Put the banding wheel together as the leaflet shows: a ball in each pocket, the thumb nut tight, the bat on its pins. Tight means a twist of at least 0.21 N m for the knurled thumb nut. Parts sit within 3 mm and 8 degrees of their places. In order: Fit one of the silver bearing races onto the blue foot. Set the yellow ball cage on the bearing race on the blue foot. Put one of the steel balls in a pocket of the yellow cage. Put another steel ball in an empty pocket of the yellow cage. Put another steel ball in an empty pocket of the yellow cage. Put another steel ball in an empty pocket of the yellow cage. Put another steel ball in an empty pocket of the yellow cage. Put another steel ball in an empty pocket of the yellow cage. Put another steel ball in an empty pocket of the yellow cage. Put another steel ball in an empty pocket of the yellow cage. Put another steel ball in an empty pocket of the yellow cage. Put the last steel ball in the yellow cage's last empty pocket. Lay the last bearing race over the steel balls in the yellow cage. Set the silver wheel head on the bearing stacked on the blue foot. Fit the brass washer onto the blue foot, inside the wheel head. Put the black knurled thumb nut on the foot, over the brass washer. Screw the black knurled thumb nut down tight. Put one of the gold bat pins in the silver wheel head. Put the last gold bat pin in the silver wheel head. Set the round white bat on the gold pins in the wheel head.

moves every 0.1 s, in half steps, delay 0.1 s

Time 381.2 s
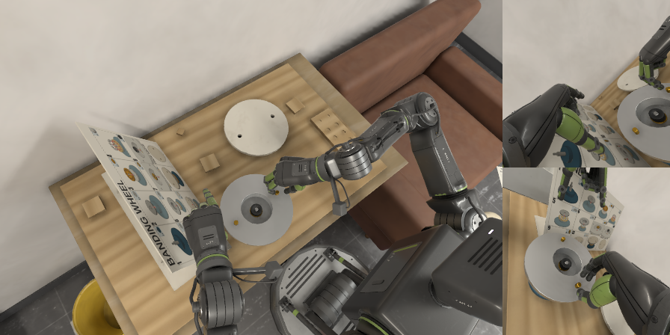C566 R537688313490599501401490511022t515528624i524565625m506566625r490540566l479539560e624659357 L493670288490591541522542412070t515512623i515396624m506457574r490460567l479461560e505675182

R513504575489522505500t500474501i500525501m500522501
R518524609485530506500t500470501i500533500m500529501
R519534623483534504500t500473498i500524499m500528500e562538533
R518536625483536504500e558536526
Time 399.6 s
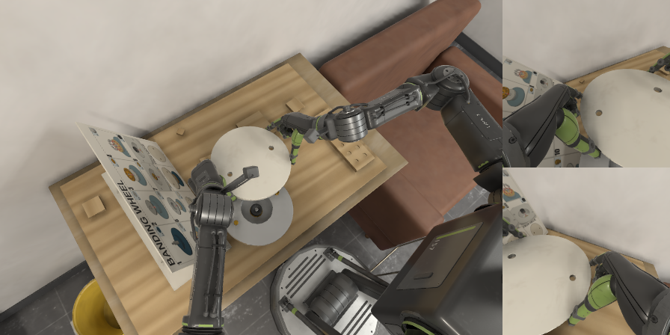C566 R537688342469593480446500584075t515484622i515604624m506543575r490540566l479539560e635646366 L498687315531592523560500420074t508514620i514394623m506457574r490460567l479461560e498642207

R487498450t517517504e466498490 L517502471
R488498462t516518504 L518500483i508508503
R490494476 L521498495i509508503
Rt516519505
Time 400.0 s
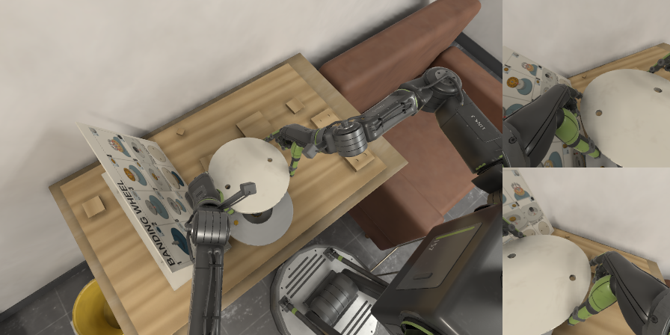C566 R536688336469593480446500584074t515484622i515604624m506543575r490540566l479539560e631646365 L497688309531592523560500420074t508515620i514394623m506457574r490460567l479461560e499643201

R493494489t516520505
hold
Rt517521505
Rt517521505 Lt510493503i510507502
Rt517522505
Li510506502
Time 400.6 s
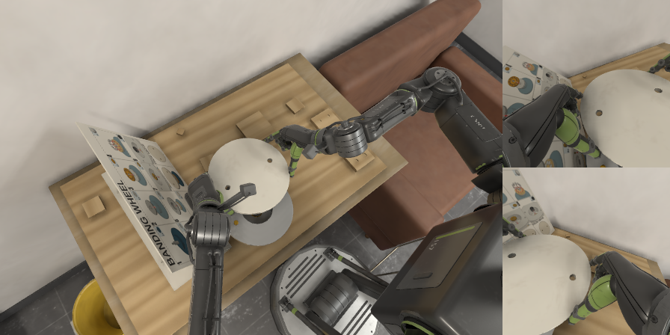C566 R537689336469593479446501584073t514486622i515605624m506543575r490540566l479539560e631646365 L496688309531592523560500420074t509514620i515394623m506457574r490460567l479461560e499643201

Rt517522505
Rt517523505
Li510505502
Rt518523505 Li510505502
Rt518524505 Li510505502
Li510505502
hold
Rt518524504
Ri506486504 Li509505502
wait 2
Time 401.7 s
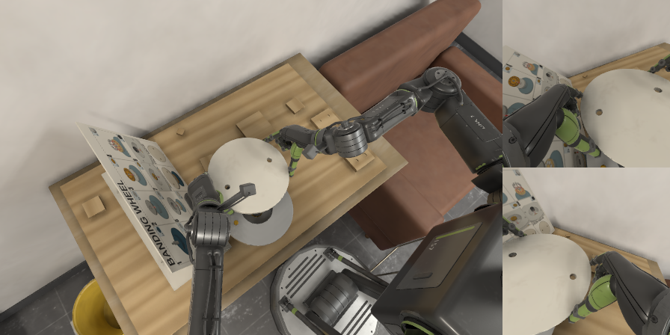C566 R537689336469593479446501584072t515488623i515607623m506543575r490540566l479539560e631646365 L496688309531592523560500420074t509513621i515392623m506457574r490460567l479461560e499643201

R492492484 L526496504t509495502
R492494475499498504500 L528498495502504500500
R494496462 L530500480i509505502e504498483
R497498447499498504500t519522504i505484504 L534502462501504498500e508498467
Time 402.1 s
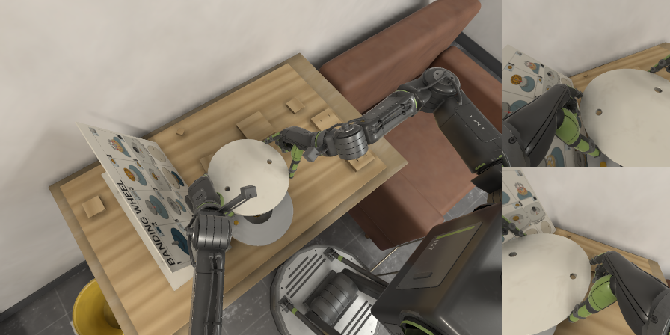C566 R537689332469593479445500583072t515488623i516607623m506543575r490540566l479539560e630647365 L497688304530593523561500421074t508513621i515392623m506457574r490460567l479461560e499642198

R497500441499496502500 L533504459e510498458
R496502445 L532508463
R495502456 L529508476
R495502466 L528508487501506498500
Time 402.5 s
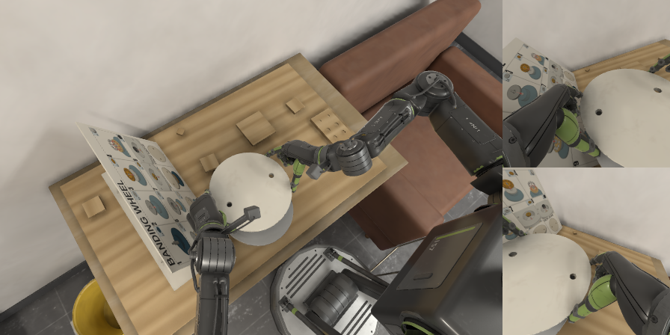C566 R538691324469593479444500583072t515487623i515606623m506543575r490540566l479539560e626648363 L498690296530592524562500421074t508513621i515392623m506457574r490460567l479461560e502642188

R494500477 L528504497
hold
L525498508502506500500
Rt519522504
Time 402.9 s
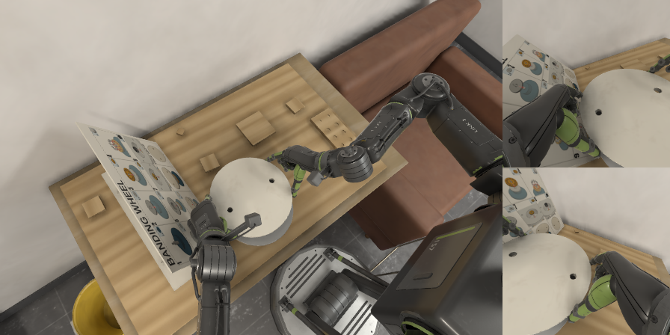C566 R538692322469593479444500583072t515488623i515606623m506543575r490540566l479539560e625649363 L499691294530592524562500422074t508513621i515392623m506457574r490460567l479461560e503643187

hold
hold
Rt519521504
hold
hold
Ri504485504
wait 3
Ri505485504
Rt519520503
hold
hold
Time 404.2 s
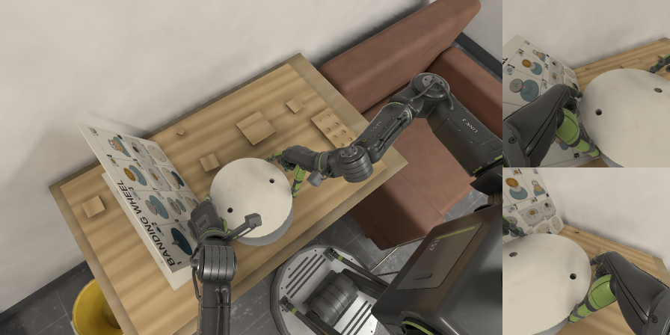C566 R538692322469593479444500583073t515487623i515606623m506543575r490540566l479539560e625649363 L499691294530592524562500422074t508513621i515392623m506457574r490460567l479461560e503643187

hold
hold
R497492486t518521504 L526496504i509506502
R499494482 L529498499
R502494477i506485504 L531498494
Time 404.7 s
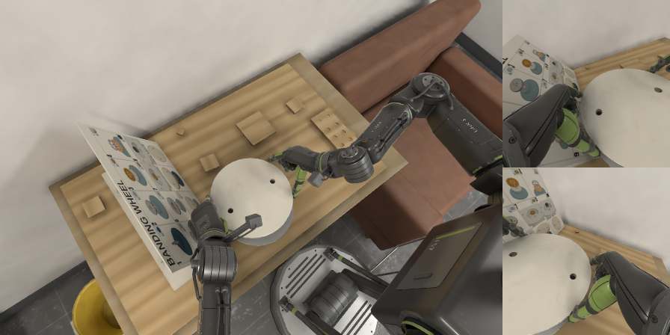C566 R539692321469593479444500583073t515487623i515606623m506543575r490540566l479539560e625649363 L500691293530592524562500421074t508513621i515392623m506457574r490460567l479461560e503643186

R504494474 L532498490
R505496472 L534498489
R505496472t517521504 L535500491
R502494477 L531500494
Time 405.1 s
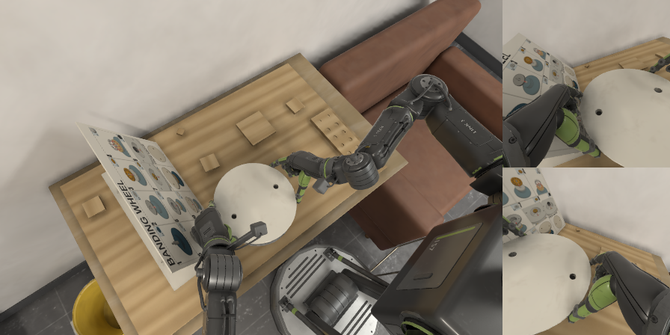C566 R542692317469593479444500583072t515487623i515606623m506543575r490540566l479539560e624650362 L502691289530592524562500422074t508513621i515392623m506457574r490460567l479461560e505642182

R501494479 L530498496
hold
hold
hold
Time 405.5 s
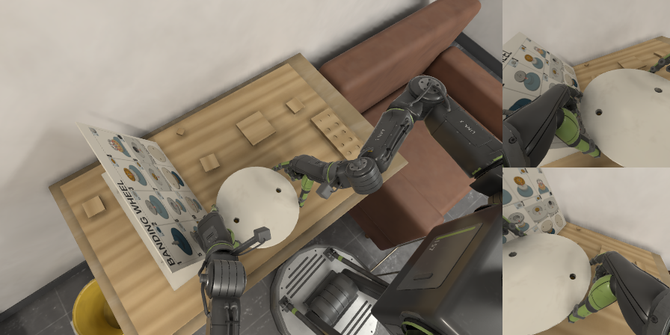C566 R543692316469593479444500583072t515487623i515606623m506543575r490540566l479539560e624650362 L503692288530592524562500421074t508513621i515392623m506457574r490460567l479461560e505642180

Rt516521504
hold
Ri505485504
Rt516520504
hold
hold
hold
Rt515519504
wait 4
Rt515518504
hold
Rt514518504
hold
hold
Li508506502
L520498507
R494498491 L520502507
R494502491t514517504e493498498 L521504509
R492502492 L521504509
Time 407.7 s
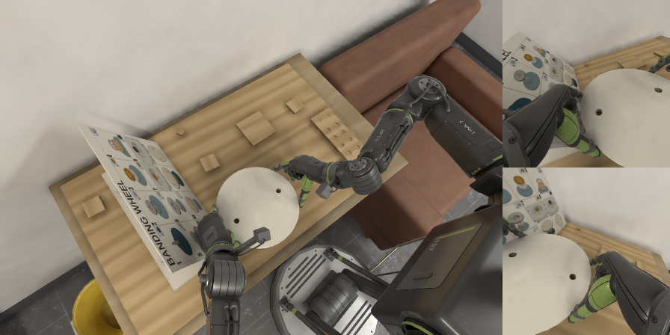C566 R543693316469593479444500583072t515487623i515606623m506543575r490540566l479539560e624650362 L503693288530592524562500421074t508514621i515392623m506457574r490460567l479461560e505643180

R492498492 L521504509
R494500491t514517504 L520506507
R494502491 L522506507
R494504491 L521508509i508505502
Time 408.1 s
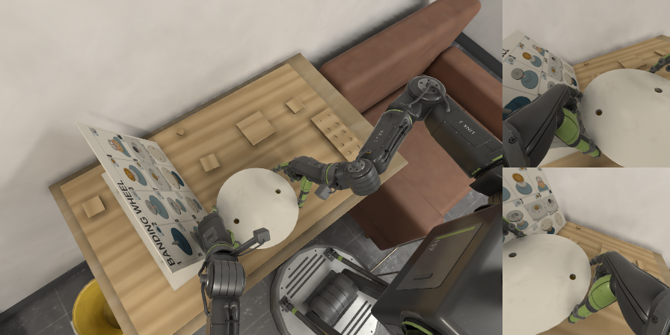C566 R543695316469593479444500583072t514487623i515606623m506543575r490540566l479539560e624651362 L503694288530592524562500421074t508514621i515392623m506457574r490460567l479461560e505643180

R494504491 L521508509
R492502492i505486504 L521506509
R492500492 L520504507
R494500491 L520502507
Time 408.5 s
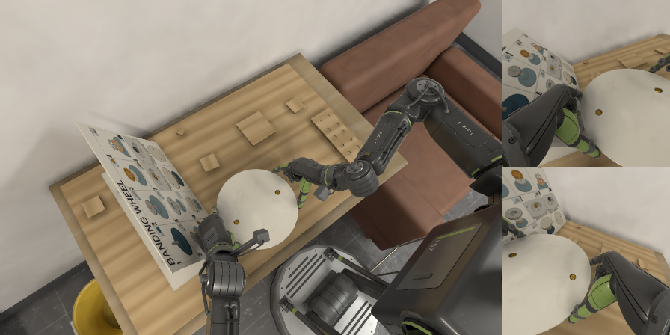C566 R543696316469593479444500583071t515488623i516604624m506543575r490540566l479539560e624652362 L503696288530592524562500421073t509513621i516393623m506457574r490460567l479461560e505644180

R494500491t513517504 L521502509
R502498500500500500500t511514503i503489503 L502498500500500500500i506505502
Ri503488503 Lt509494503
Rt510513503i503487503 Lt508493503
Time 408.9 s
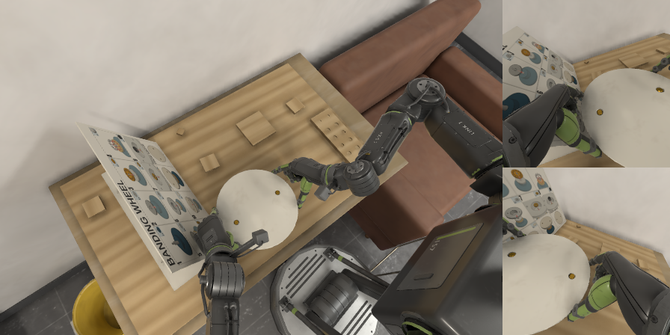C566 R543697316470593479444500583067t517490624i517602625m506543575r490540566l479539560e624652362 L502696287530592524563500422074t512514621i518393624m506457574r490460567l479461560e506644180

Ri502489503 Lt505492503
Rt508510503 Lt507492503i503503501
Rt507509502 Lt507493502
Rt507508502 Lt507494502i503502500
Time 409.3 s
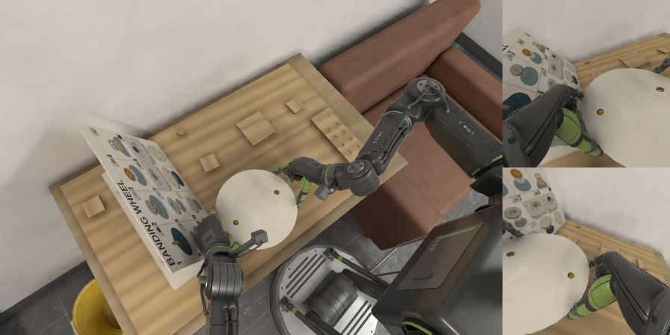C566 R543696316470593479444500583066t517490624i516600625m506543575r490540566l479539560e624652362 L502696287530593524562500422073t512514621i518394624m506457574r490460567l479461560e506644180

Rt507508502i502492502 Li502501500
Rt507508502
Rt507507502 Lt506494502i501501500
Li501500500
Rt506507501i501493501
Rt506506501 Lt508494502i502500500
Ri502494501 Lt508494502
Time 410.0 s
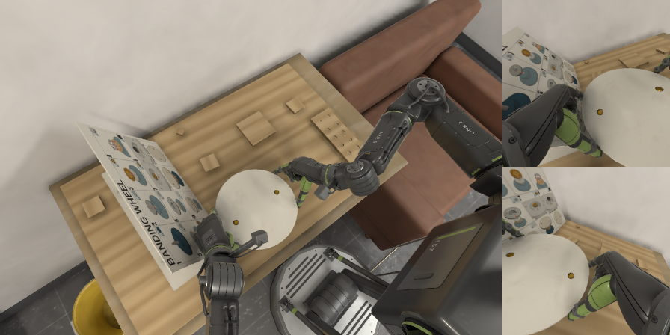C566 R543696316469593479444500583067t516490623i515600625m506543575r490540566l479539560e624652362 L502696287530592524562500422074t511514621i516393623m506457574r490460567l479461560e506644180

Ri502493502 Li502500500
hold
Ri502492502
Rt506506502i503491502 Li501499499
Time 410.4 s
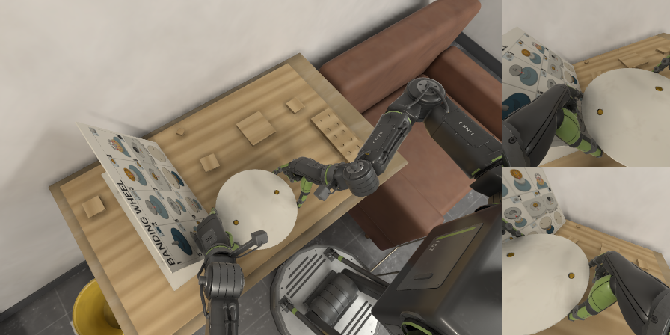C566 R543697316469593479444500583067t516490623i515600625m506543575r490540566l479539560e624652362 L502696287530592524562500421074t512514621i516393623m506457574r490460567l479461560e506644180

hold
Rt506505501
hold
hold
Rt505505501
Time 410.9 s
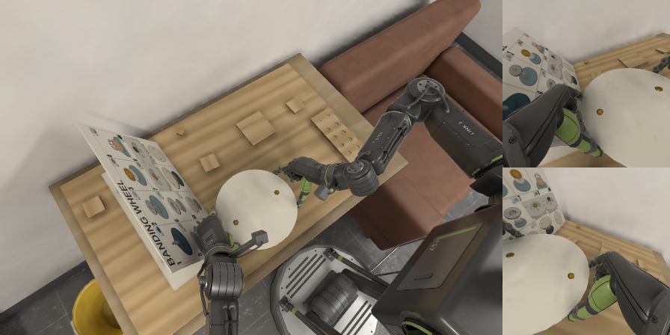C566 R543697316469593479444500583067t516489623i515599625m506543575r490540566l479539560e624652362 L502696287530592524562500421074t511514621i515393623m506457574r490460567l479461560e506644180

Rt505504501 Li502498499
hold
Rt505503500 Li502498499
hold
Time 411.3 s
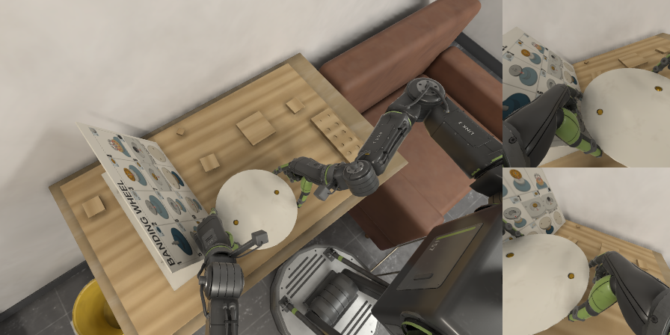C566 R543697316469593480444500583067t516489623i515599625m506543575r490540566l479539560e624652362 L502696287530592524562500421074t511514621i515393623m506457574r490460567l479461560e506644180

Rt505502500
Rt507502500
hold
Rt505502501i503492502
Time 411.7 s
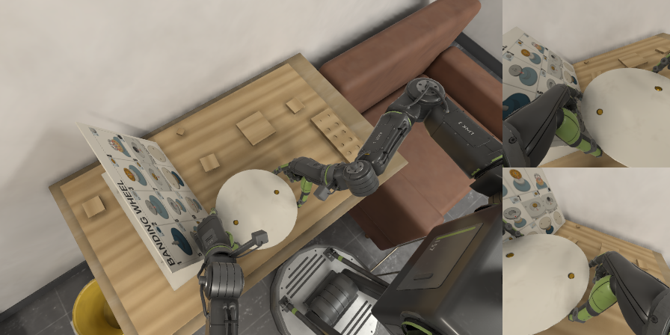C566 R543697316469593480444500583067t516489622i515599625m506543575r490540566l479539560e624652362 L502696287530592524562500421074t511514621i515392623m506457574r490460567l479461560e506644180

Rt504502501 Li502498499
Rt503503501
hold
Rt503503500
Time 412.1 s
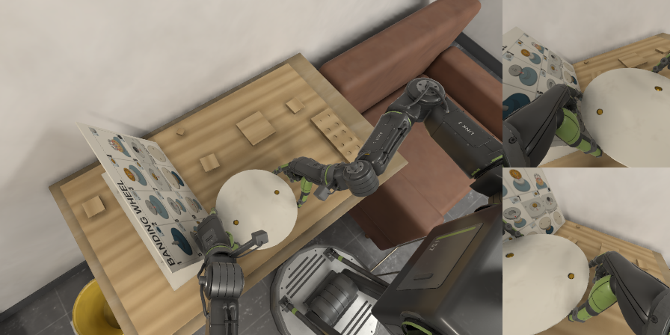C566 R543697316469593480444500583067t515489623i515599625m506543575r490540566l479539560e624652362 L502696287530592524562500421074t511514621i515392623m506457574r490460567l479461560e506644180

hold
hold
hold
hold
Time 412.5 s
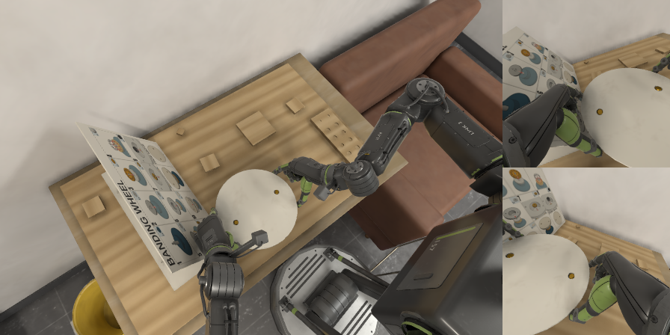C566 R543697316469593480445500583067t515490622i515600625m506543575r490540566l479539560e624652362 L503696287530592524562500421074t511514621i515392623m506457574r490460567l479461560e506644180

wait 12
Li503498499
hold
hold
R503498495i504492502
R503498497 L507498502
R506498499 L504496499i502498499
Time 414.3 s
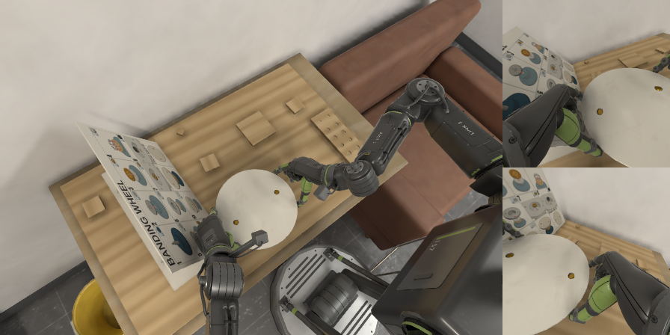C566 R543697317469593480445500583066t516490622i516598626m506543575r490540566l479539560e624652362 L503696287530592524562500421073t513513621i516392623m506457574r490460567l479461560e506644180

R509498502t502501500i502495501 L500498498t505496501i501499499
R518498508t502502501i501496501 L497498497t506496501i500499499
R528494513t500500501i500499500 L497496495t504496501i499499499
R536480513t498497501i498508498 L497486495t502498501i498499500
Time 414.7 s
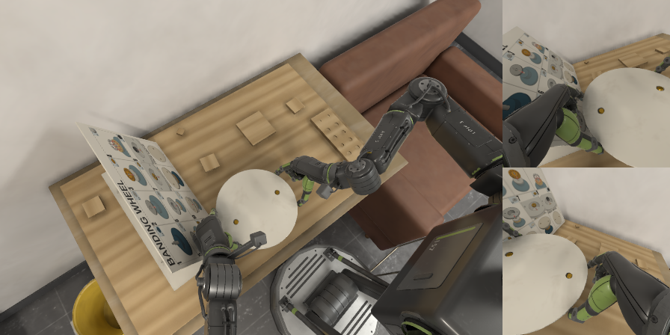C566 R546696318469593479444500583062t518491623i518594627m506543575r490540566l479539560e628652364 L502696286530592524562500421069t517510622i517395624m506457574r490460567l479461560e506644179

R544462509i497511497 L497474495t501500500
R549446504t498498500e531462515 L499462494t500501500
R549434498i499504499 L500450492t499502501
R548430496 L505442480t498502500
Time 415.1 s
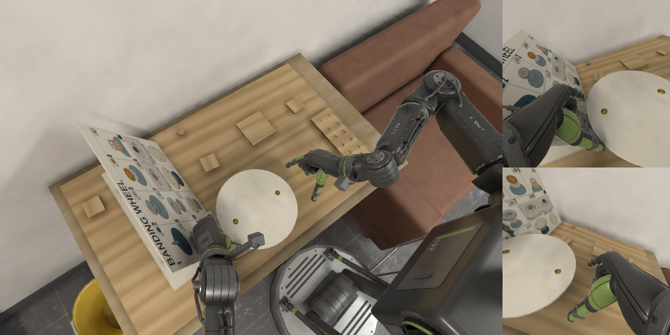C566 R555687319469593479444500583071t516488623i515605624m506543575r490540566l479539560e635645367 L500690285530592524562500421069t518510623i515394623m506457574r490460567l479461560e507642177

R547434496 L511436470t500502500
R536450497 L517436463t498501499
R524468498 L521438460t499501500
R512484499 L516450467
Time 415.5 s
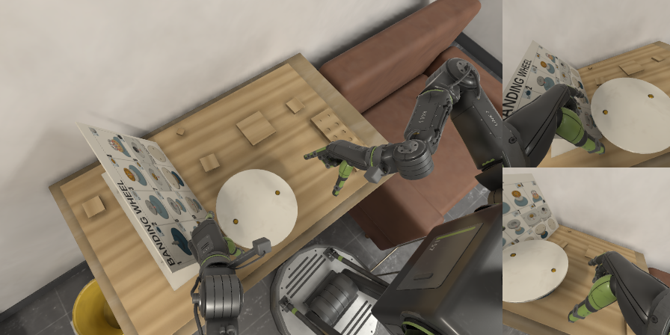C566 R563675319469593479444500583072t515488623i515606624m506543575r490540566l479539560e640639368 L503677278530592524562500422071t516512623i515394623m506457574r490460567l479461560e511640170

L510468481
L506484492
hold
hold
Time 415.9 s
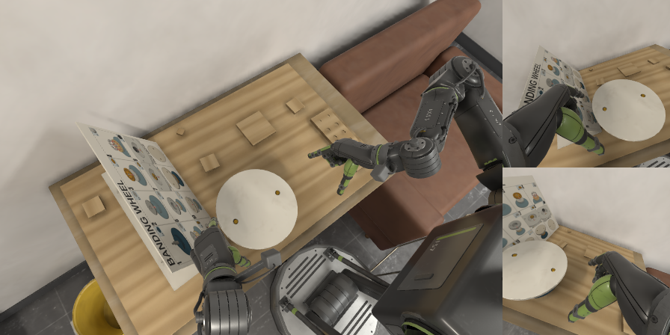C566 R564674319469593479444500583072t515488623i515605624m506543575r490540566l479539560e640639368 L504671275530592524562500421072t515512623i515394623m506457574r490460567l479461560e512639168

L504498499
hold
hold
R504498501 L504498501
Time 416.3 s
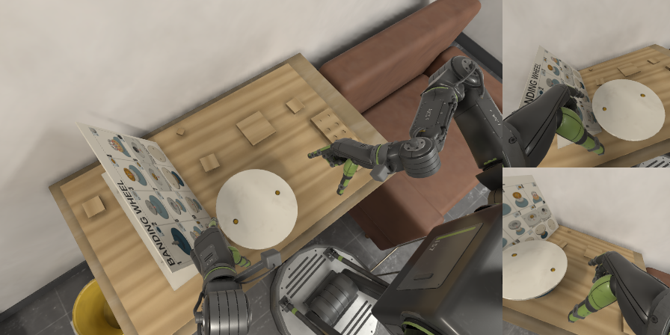C566 R564674319469593479444500583072t515488623i515605624m506543575r490540566l479539560e640639368 L504671274530592524562500421072t515512623i515394623m506457574r490460567l479461560e512639168

R507498502 L505500503
hold
L504498501
hold
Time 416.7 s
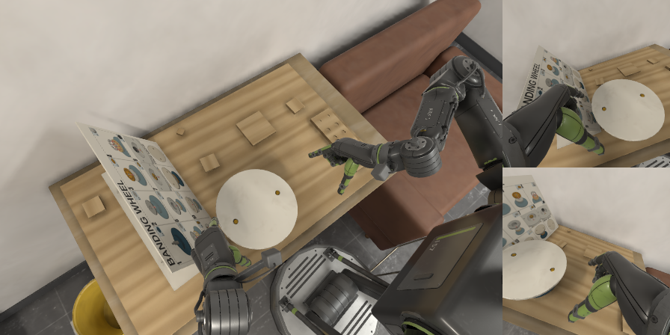C566 R564674319469593479444500583072t515488623i515605624m506543575r490540566l479539560e641639368 L504671275530592524562500421072t515512623i515394623m506457574r490460567l479461560e512639168

hold
hold
hold
hold
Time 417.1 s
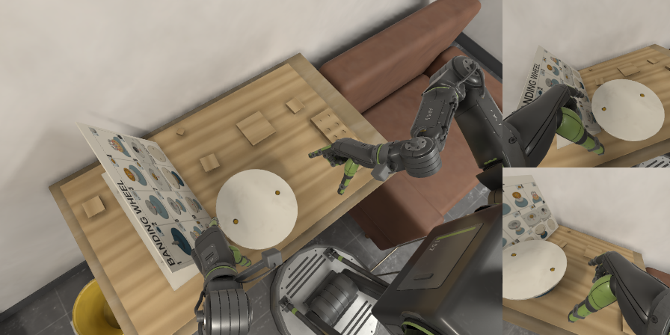C566 R564674319469593479444500583072t515488623i515605624m506543575r490540566l479539560e640639368 L504671275530592524562500421072t515512623i515394623m506457574r490460567l479461560e512639168

hold
hold
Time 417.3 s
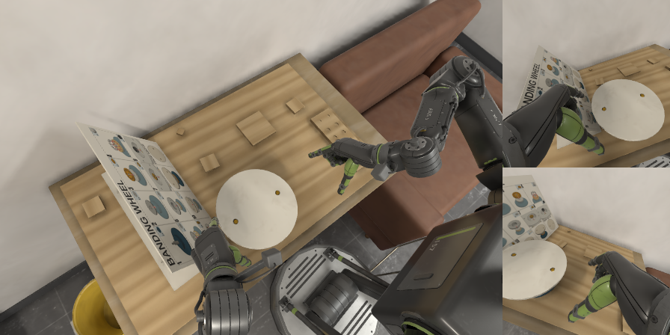C566 R564674319469593479444500583072t515488623i515605624m506543575r490540566l479539560e640639368 L504671275530592524562500421072t515512623i515394623m506457574r490460567l479461560e512639168

hold
hold
hold
hold
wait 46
done
